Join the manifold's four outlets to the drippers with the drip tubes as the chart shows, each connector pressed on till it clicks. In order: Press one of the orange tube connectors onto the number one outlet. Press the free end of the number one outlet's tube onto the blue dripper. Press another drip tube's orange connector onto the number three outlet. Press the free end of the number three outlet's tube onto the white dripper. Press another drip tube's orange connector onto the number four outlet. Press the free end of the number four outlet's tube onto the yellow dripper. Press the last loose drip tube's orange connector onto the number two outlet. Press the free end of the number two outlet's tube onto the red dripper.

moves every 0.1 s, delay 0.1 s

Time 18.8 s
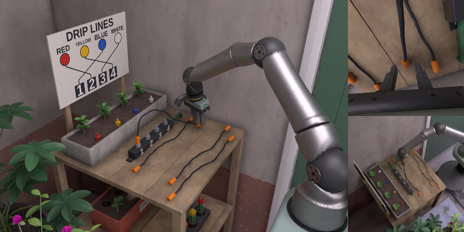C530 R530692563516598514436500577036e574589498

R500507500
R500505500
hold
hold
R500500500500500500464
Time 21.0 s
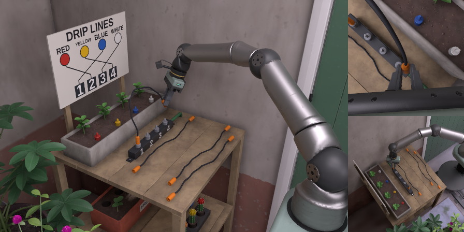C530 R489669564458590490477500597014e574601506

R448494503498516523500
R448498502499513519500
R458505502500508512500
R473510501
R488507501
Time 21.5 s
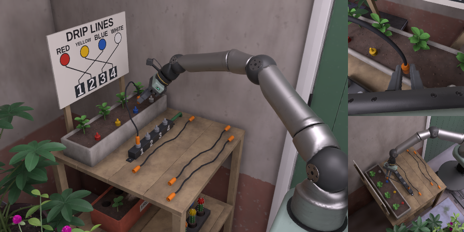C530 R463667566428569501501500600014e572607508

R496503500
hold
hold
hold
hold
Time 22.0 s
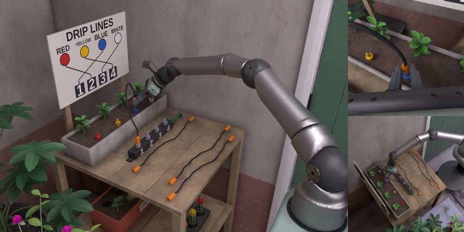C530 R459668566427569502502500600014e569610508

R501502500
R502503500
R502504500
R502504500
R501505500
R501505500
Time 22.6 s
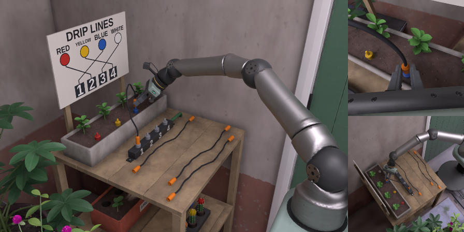C530 R460670566427569502502500600014e570610508

R500505500
R500505500
R501506500
R502507500
R502507500
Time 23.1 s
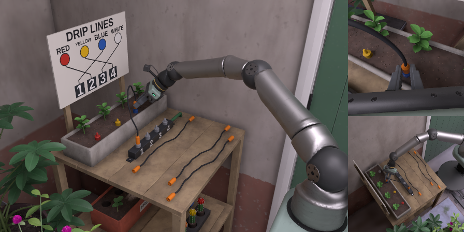C530 R460672566427568502502499600014e570611509

R502509499
R502510499
R502511499
R502512499499500498500
hold
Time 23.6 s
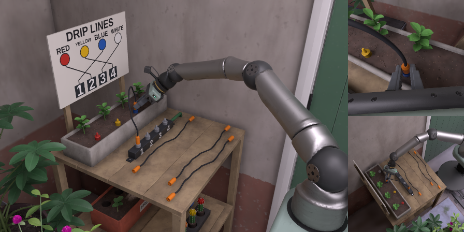C530 R460674566426567502502499600014e571612509

hold
R503506499
R503504499
R502502499
R502500499
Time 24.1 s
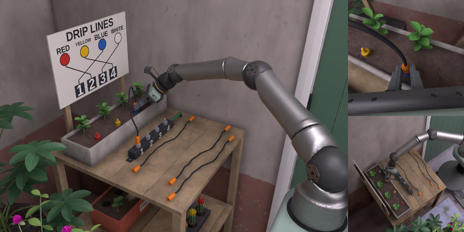C530 R460674566426567502503499600014e571612509

R503499499
R503498499
hold
hold
R501499500500500500500
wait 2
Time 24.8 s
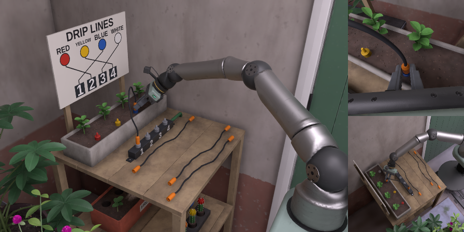C530 R460674566427568502503500600014e570612509

hold
R500500500
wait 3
R500500500500500500519
hold
hold
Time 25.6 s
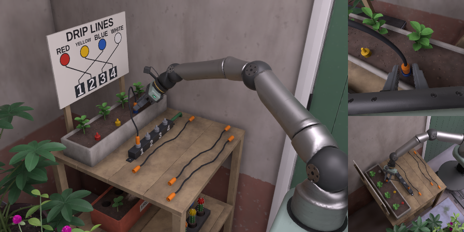C530 R460674566427568502503500600033e570612509

hold
R503499500
R515495499500500499500
R529491499500499498500
R545492497500495493500
R554495496500491486504
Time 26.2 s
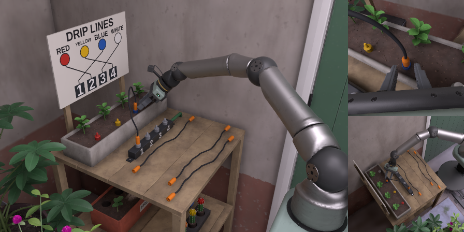C530 R467672566428569502502499600033e576607509

R551498496501487480500
R545500495502485476497
R542502495504484474500
R542503494506484474500
R541503495508484475500
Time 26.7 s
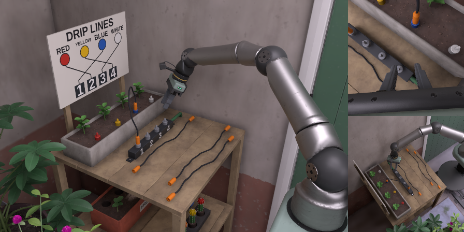C530 R493671563458590491478499598034e578597505

R541504496509484475500
R541504495510484475500
R542505494512484476504
R542506493513484477500
R542506494514484478500
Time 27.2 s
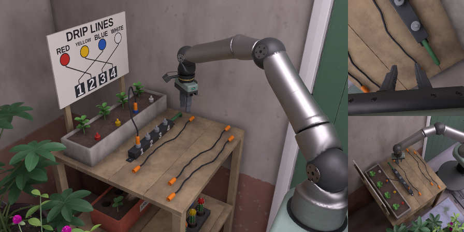C530 R516674561503600503450499587034e574588497

R540507495516484479497
R540507495517484480500e496477475
R540507494518484481500e495479475
R541509495519485483500e493482475
R545513495517487486500
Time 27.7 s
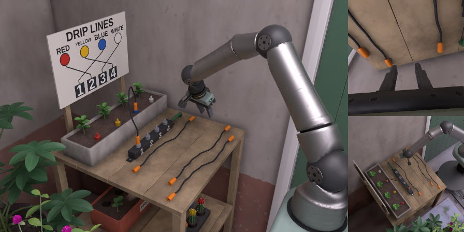C530 R539677558534586538426499568035e572575484

R545517497513490490500
R534517499507494494500
R519515501
R508509501
hold
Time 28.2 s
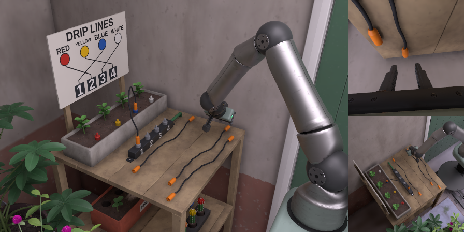C530 R559685557539571559417500555035e569572479

R500500500
hold
hold
R500501500
R500507502
R500514504500501500500
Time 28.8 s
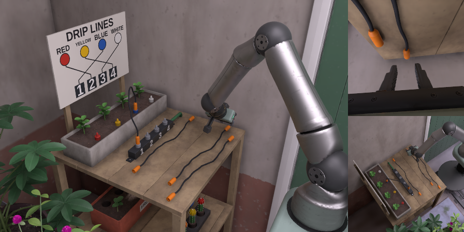C530 R559686557539571559417500555035e569572480

R501516505
R502515505500501500500
R502512504
R501510503
R500506502
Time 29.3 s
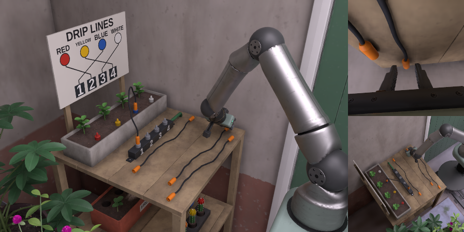C530 R560694560540571558418500557035e566578484

R500504501
hold
hold
R500500500500500500464
hold
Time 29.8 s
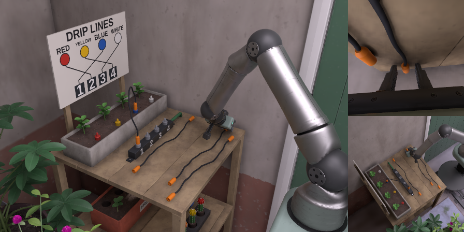C530 R560696560540571558418500557035e566579485

hold
hold
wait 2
R496489499
R490477498499501501500
R476471495494504505500
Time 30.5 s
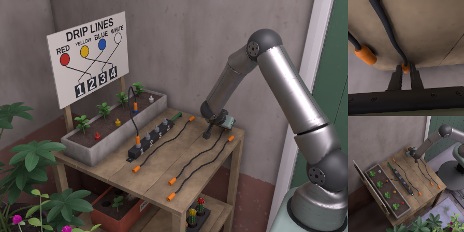C530 R560694560540571558418500557015e566578484

R464472493487507510500
R461478493482509514500
R464484493480510517500e523503516
R464488494479510519500
R463490494480511520500
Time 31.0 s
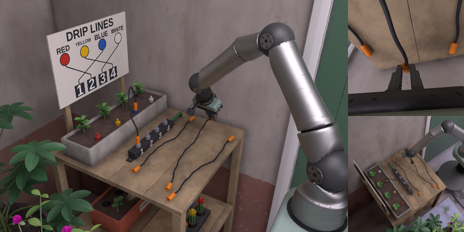C530 R542681556530589534426499567015e575574485

R462491493481511521500
R463492492481511522500
R463492492482511523500
R461494493483511523500
R461495492485512524500
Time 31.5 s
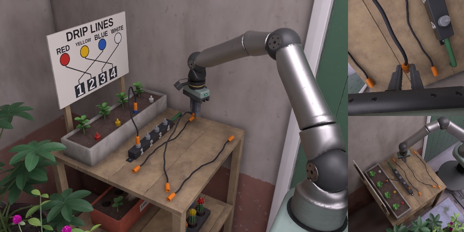C530 R522676552495600497441499581015e583581495

R461497492486512524500
R462497492486511525500
R461499492487511525500
R459502491490511524500
R456506490492509520500
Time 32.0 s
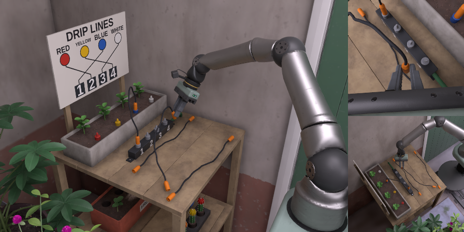C530 R500674548450584478460500592014e592591505

R464510492495505513500
R476512495498502505500
R489508497
R496504498
hold
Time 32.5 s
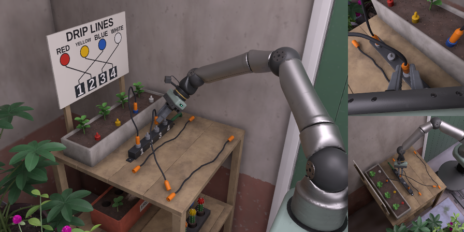C530 R484678544432570477468500595014e591600510

hold
hold
hold
hold
hold
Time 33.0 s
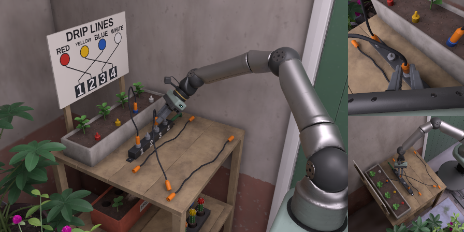C530 R484678544433570477468500595014e591600510

hold
hold
hold
hold
hold
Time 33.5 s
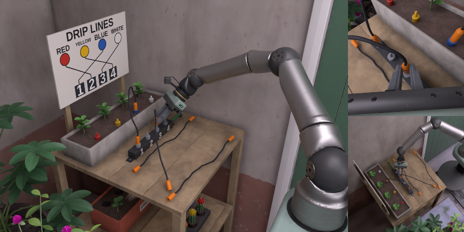C530 R484678544433570477468500595014e591600510

hold
hold
hold
hold
R500501501500500501500
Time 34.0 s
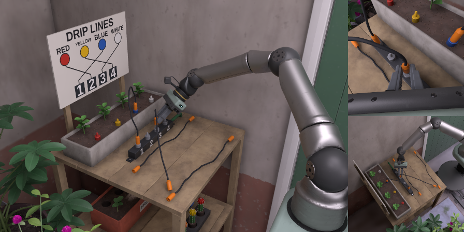C530 R484678544433570477468500595014e591600510

R501502501
R501503501499500501500
R500503500
R500503500
R500504500
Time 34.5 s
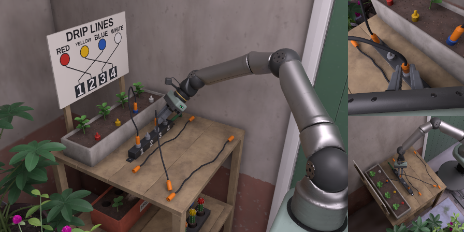C530 R484679544432569477468500595014e592602511

R500505500
R499505500
R500505500
R500506500
R500507500
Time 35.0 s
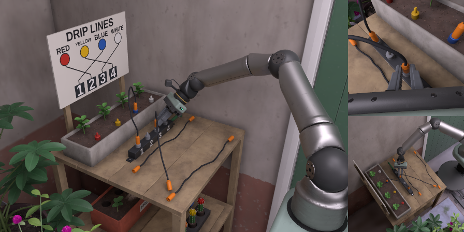C530 R484681544431569477468500595014e592603511

R500508500
R500509500
R500510500
R500510500
R500508500
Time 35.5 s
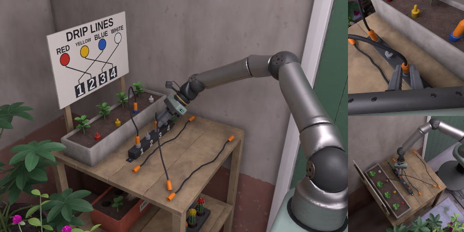C530 R484683544431568477468500595014e592605512

R500506500
R500504500
R500502500
R500500500
R500498500
